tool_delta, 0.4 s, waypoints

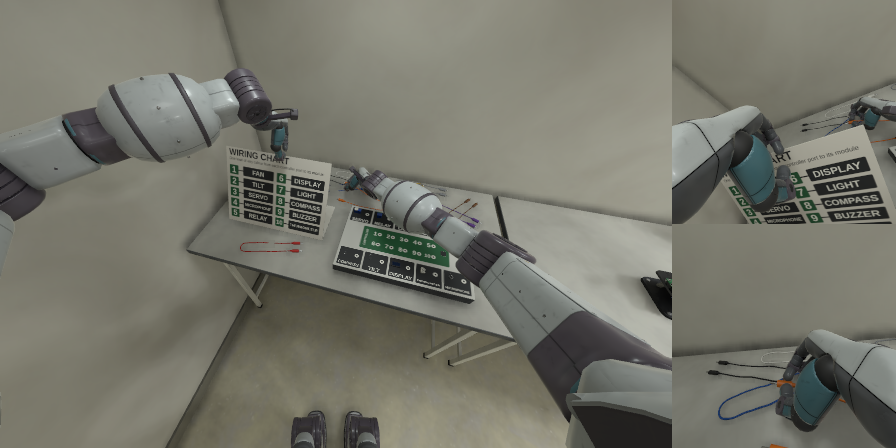R 53 700 806, -59 75 29, 44 0 90, 0, tips 24 47 132, 27 74 135, 9 56 78. L -175 431 649, 0 100 0, 0 0 -100, 9, tips 24 -37 133, 26 -80 135, 8 -54 93. Base. Head 0 51. Camera 740, 0 78 63, 100 0 0

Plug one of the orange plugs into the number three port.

R472498531500500500501t501504498i500497499m500500500 L500500502500500500501t500500500i500500500m500500500 E500499
